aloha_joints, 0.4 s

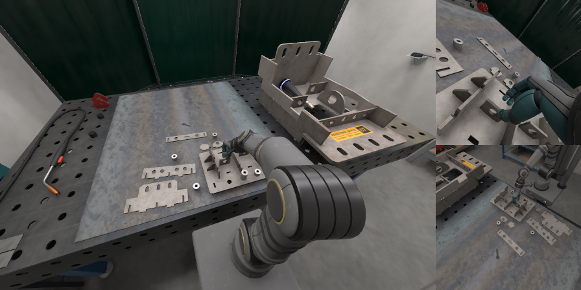R joints 12 -8 -3 136 41 23 -47, 420 -33 94, 0 13 -99, 100 0 0, 20, tips 13 23 105, 18 56 105, 3 55 105. Torso joints 505. Base. Camera 15 135 628, 65 -21 -73, -30 -95 0
[0.213, -0.143, -0.058, 2.367, 0.719, 0.401, -0.821, 0.25, 0.013, 0.023, 0.105, 0.018, 0.056, 0.105, 0.003, 0.055, 0.105, 0.505, 0.000, 0.000, 0.000]

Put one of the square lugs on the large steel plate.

[0.180, -0.107, -0.071, 2.395, 0.816, 0.344, -0.912, 0.24, 0.013, 0.023, 0.105, 0.018, 0.055, 0.105, 0.004, 0.056, 0.105, 0.505, 0.000, 0.000, 0.000]
